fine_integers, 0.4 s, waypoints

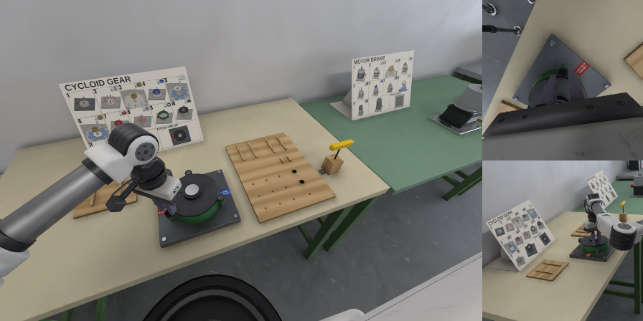R 568 67 76, -1 1 -100, 63 78 0, 22. Base. Camera 246 -27 536, 66 -24 -72, -34 -94 0
56804,6673,7603,-10496,-29527,-44,2158,0,0,0

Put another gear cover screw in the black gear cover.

56820,106,9588,-2368,-31259,-26,2158,-2,-2,-1
